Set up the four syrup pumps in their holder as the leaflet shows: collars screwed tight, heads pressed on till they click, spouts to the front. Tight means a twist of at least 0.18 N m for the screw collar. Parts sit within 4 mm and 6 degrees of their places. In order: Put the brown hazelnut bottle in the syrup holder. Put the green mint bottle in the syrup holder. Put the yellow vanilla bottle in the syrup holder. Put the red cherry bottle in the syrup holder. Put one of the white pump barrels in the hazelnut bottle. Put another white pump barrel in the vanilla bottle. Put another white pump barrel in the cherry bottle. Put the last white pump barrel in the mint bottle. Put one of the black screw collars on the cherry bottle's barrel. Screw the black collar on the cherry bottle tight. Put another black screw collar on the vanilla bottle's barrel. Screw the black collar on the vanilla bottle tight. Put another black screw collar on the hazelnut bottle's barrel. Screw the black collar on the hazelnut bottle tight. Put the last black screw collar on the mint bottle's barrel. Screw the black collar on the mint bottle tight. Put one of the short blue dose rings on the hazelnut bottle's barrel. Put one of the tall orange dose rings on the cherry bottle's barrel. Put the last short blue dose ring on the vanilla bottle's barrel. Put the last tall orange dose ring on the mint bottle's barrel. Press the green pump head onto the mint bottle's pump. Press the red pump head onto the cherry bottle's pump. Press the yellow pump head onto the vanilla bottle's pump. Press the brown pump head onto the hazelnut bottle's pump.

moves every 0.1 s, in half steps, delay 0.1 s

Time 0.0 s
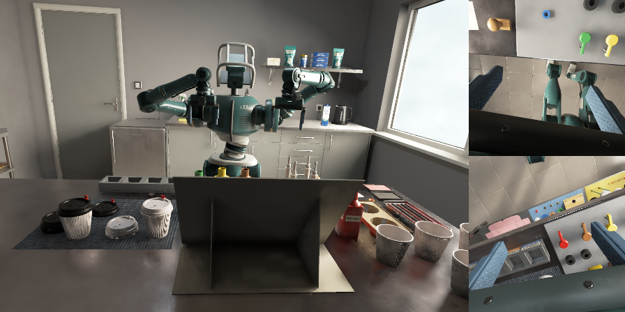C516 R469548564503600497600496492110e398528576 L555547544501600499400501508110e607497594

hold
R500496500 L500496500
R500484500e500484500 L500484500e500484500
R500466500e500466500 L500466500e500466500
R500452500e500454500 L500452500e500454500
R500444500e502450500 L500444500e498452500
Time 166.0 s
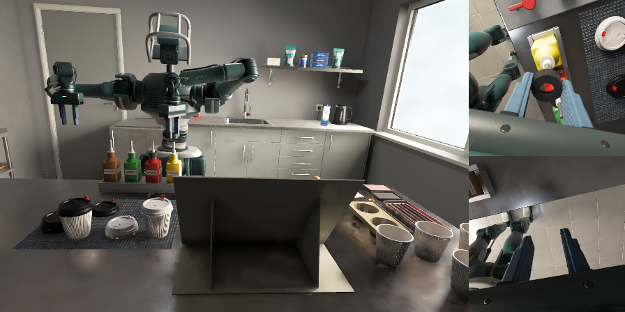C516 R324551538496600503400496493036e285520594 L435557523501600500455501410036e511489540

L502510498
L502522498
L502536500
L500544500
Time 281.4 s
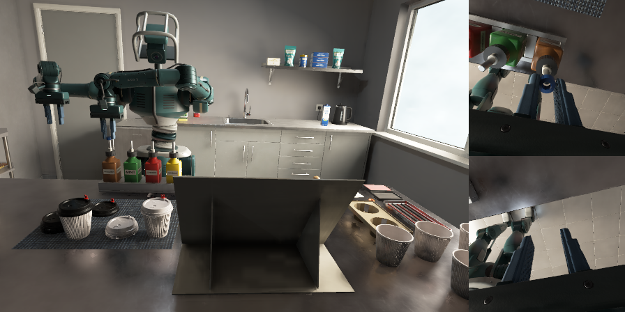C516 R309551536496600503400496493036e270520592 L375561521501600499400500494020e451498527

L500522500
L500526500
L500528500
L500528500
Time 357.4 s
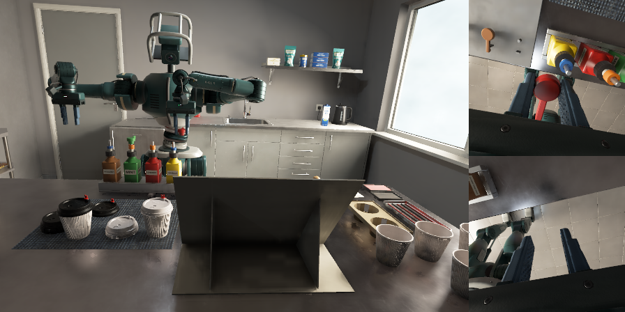C516 R325551537496600503400496493036e286520593 L443554527501600500400501493031e518508536

L397502489
L412502491
L434500491
L461500494
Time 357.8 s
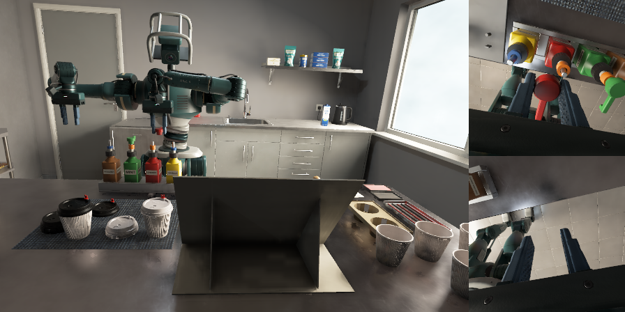C516 R325551537496600503400496493036e286520593 L424554525501600500400501493031e498507528

L484500498
hold
L500500500
hold
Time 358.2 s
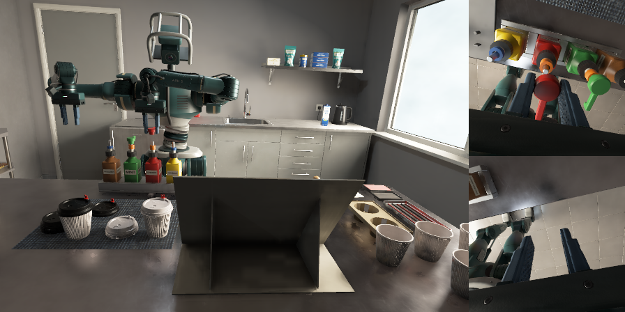C516 R325551537496600503400496493036e286520593 L417554525501600499400501493031e493507527

L500504500
L500510500
L500518500
L500524502
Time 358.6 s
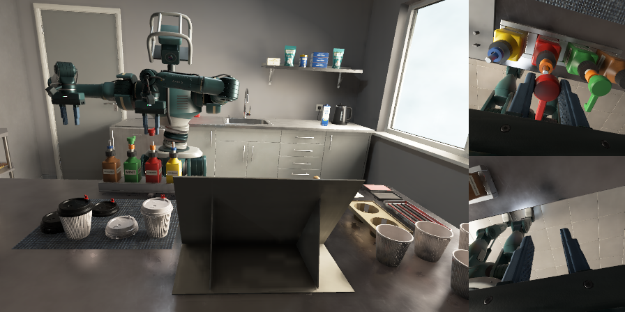C516 R325551537496600503400496493036e286520593 L417555524501600499400501493031e493507527

L500526502e502506500
L500522502
L500516500
L502516500
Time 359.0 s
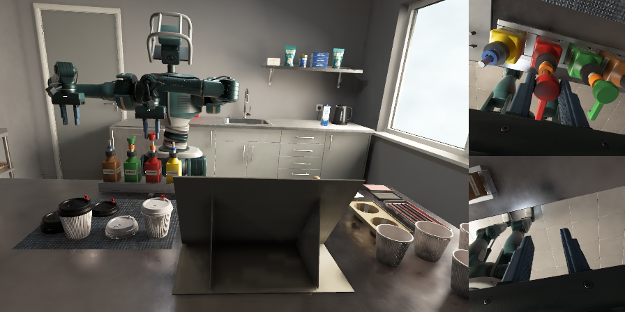C516 R325551537496600503400496493036e286520593 L417560525501600499400501493031e493509527

L502516500
L500516500
L498518500
L498520500
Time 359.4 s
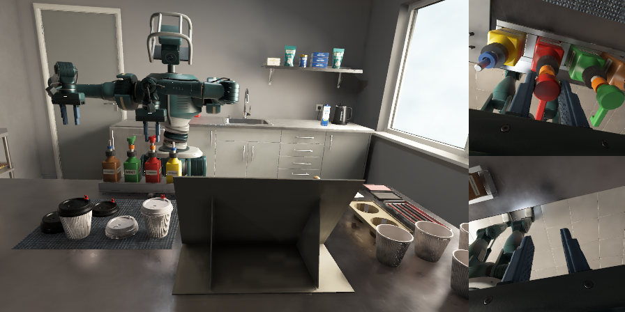C516 R325551537496600503400496493036e286520593 L417563525501600499400501493031e493510527

L500522500
L500522500
L500520500
hold
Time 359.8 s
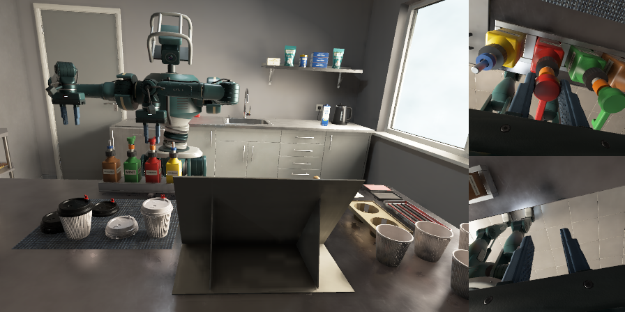C516 R325551537496600502400496493036e286520593 L417564525500600498400500493031e493511526

hold
L498512500
L498504500
L498496500
L500490500
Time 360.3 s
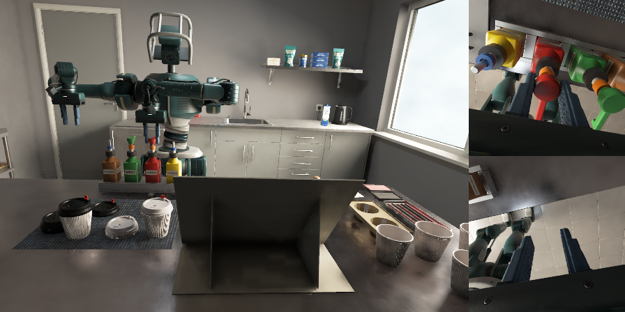C516 R325551537496600503400496493036e286520593 L417564525501600499400501493031e493512526

L500488500
hold
hold
hold
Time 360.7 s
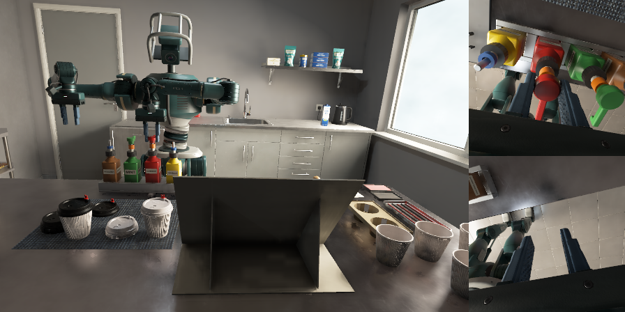C516 R325551537496600503400496493036e286520593 L417563525501600499400501493031e493511527

L500502500
L500506500
L500508500
L500506500500500500517
L500504500
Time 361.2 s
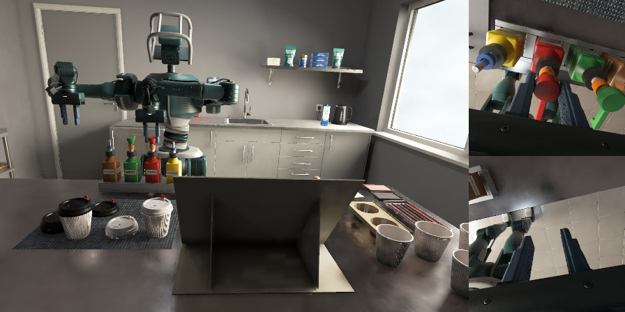C516 R325551537496600503400496493036e286520593 L417564525501600499400501493031e493511526

hold
hold
L502498500
L502488500
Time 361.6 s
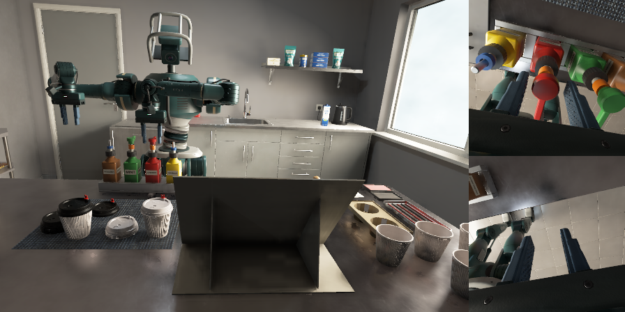C516 R325551537496600503400496493036e286520593 L417564525501600499400501493048e493512526

L500476500500500500506
L500454500
L504436501
L516428502
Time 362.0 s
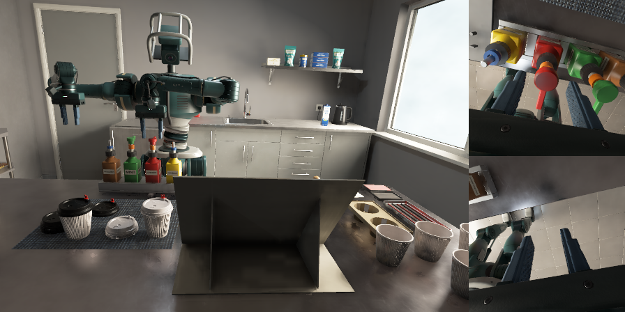C516 R325551537496600503400496493036e286520593 L417559525501600499400501493054e493509527

L533434503
L557452506e553474518
L580470507
L598488508
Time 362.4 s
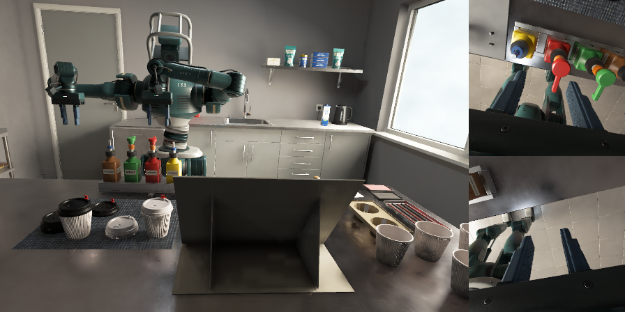C516 R325551537496600503400496493036e286520593 L426545525500600499400500493054e499503529

L606496509
L608500508
L609500510
L609500510
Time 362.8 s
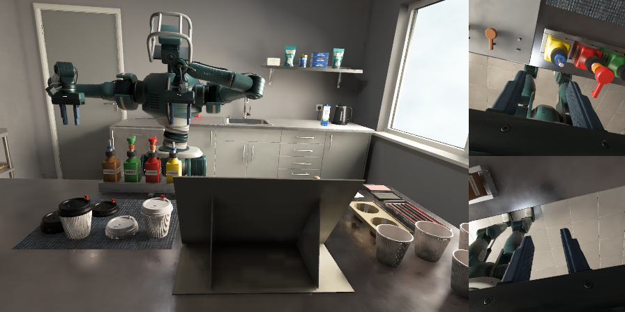C516 R325551537496600503400496493036e286520593 L447544527500600499400500493054e519505538

L611500510
L608506508
L604514507e570516581
L594532508
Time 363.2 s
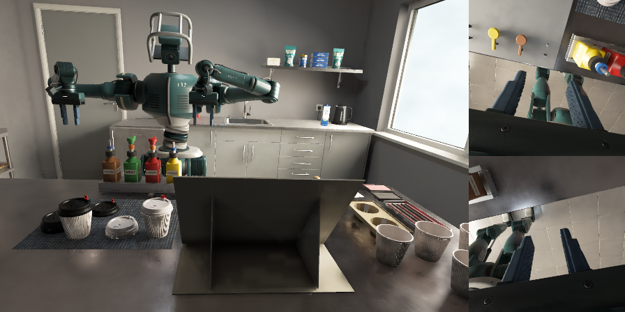C516 R325551537496600503400496493036e286520593 L470545529500600499400500493054e537509552

L582550508
L568572508
L557586506
L553594504
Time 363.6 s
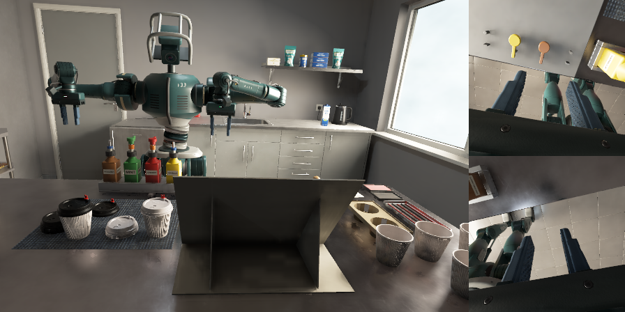C516 R325551537496600503400496493036e286520593 L486557531500600499400500493054e548515568

L553596504
L553596504
L551596505
L549590503
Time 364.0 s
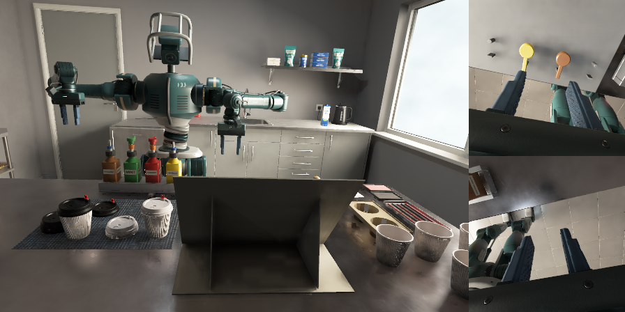C516 R325551537496600503400496493036e286520593 L497577532501600499400501493054e552521579

L545582504
L535562503
L525544504
L512522502
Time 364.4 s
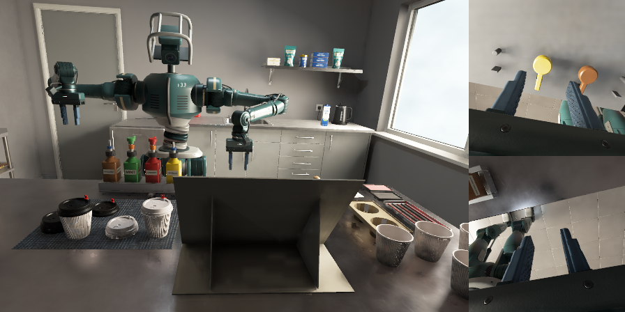C516 R325551537496600503400496493036e286520593 L506592533501600499400501493054e554524586

hold
L500500500
hold
L500502500
L500510500
L500522498
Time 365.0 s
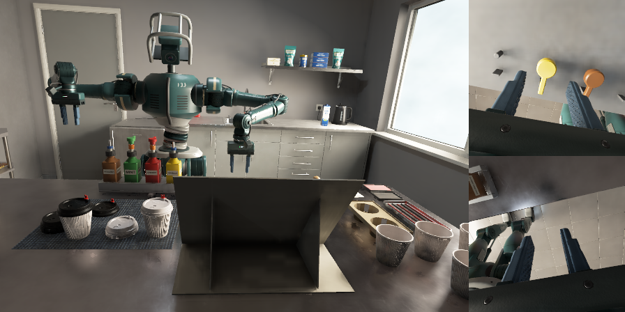C516 R325551537496600503400496493036e286520593 L507594533501600499400501493054e554525587

L499538496
L499550496e496506484
L498552500
L500544500
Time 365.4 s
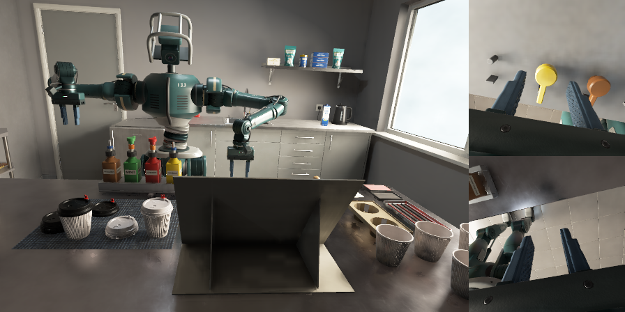C516 R325551537496600503400496493036e286520593 L507600532501600499400501493054e553526585

L500534500
L500520500
L500508500
hold
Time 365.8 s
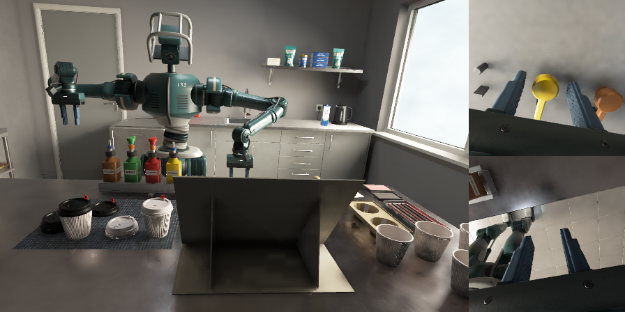C516 R325551537496600503400496493036e286520593 L507609532501600499400501493054e553528583

hold
L500500500500500500460
L500500500500500500460
L500500500500500500460
L500500500500500500460
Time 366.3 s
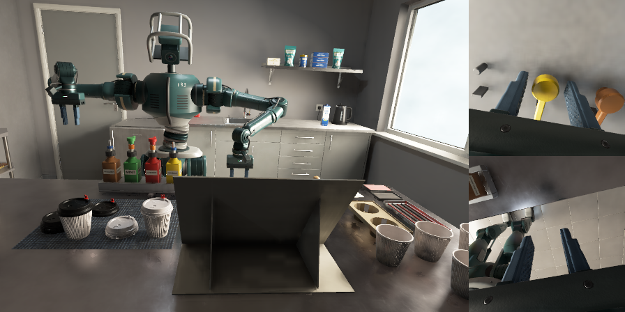C516 R325551537496600503400496493036e286520593 L507609532501600499400501493044e553528583

L500500500500500500465
hold
L498496500
L498488500
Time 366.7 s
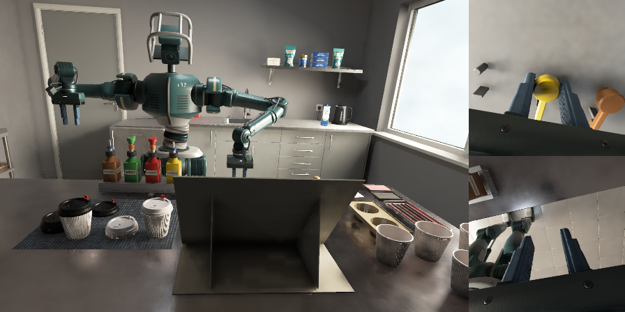C516 R325551537496600503400496493036e286520593 L507609532501600499400501493031e553528583

L498474500
L498458500
L498452500
L502458500
